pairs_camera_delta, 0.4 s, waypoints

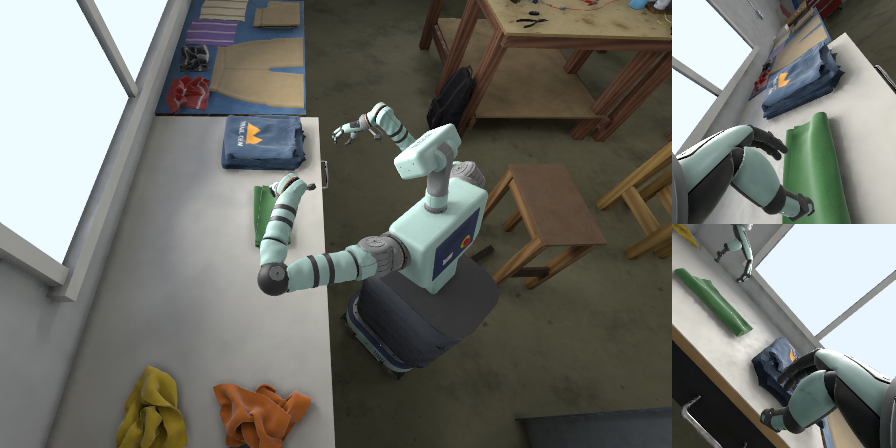R 23 -342 1411, -40 51 76, -91 -15 -38, 36, tips 13 15 105, 18 63 105, 3 64 105. L -195 -86 1215, -5 53 84, 64 67 -38, 60, tips 13 -3 104, 18 -75 106, 3 -76 105. Base. Camera 1932, 6 -53 -85

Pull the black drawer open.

R: position x=-33 y=+80 z=+133 rotation rx=-0.2 ry=-2.4 rz=+2.7 grip=+1 thumb thumb_x=+0 thumb_y=+0 thumb_z=+0 index index_x=+0 index_y=+0 index_z=+0 middle middle_x=+0 middle_y=-1 middle_z=+0 | L: position x=+0 y=+0 z=+0 grip=-1 thumb thumb_x=+0 thumb_y=+0 thumb_z=+0 index index_x=+0 index_y=+0 index_z=+0 middle middle_x=+0 middle_y=+0 middle_z=+0 | base forward=+0 left=+0 turn_left=+0.0
